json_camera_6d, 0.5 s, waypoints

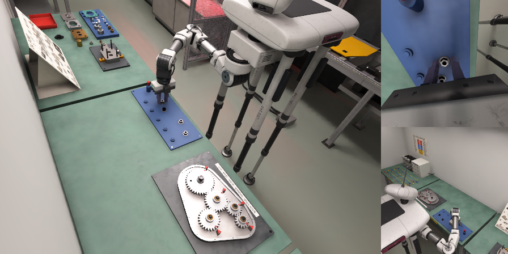R -143 -136 1236, -13 68 72, 82 -33 46, 29. Base. Camera 832, 13 -68 -72
{"arm": {"position": [-0.143, -0.136, 1.236], "rotation": [-0.552, -0.655, 0.516, 0.824, -0.334, 0.458], "gripper": 0.029}, "base": [0.000, 0.000, 0.000]}

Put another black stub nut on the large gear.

{"arm": {"position": [-0.142, -0.140, 1.230], "rotation": [-0.552, -0.655, 0.515, 0.824, -0.333, 0.459], "gripper": 0.000}, "base": [0.000, 0.000, 0.000]}
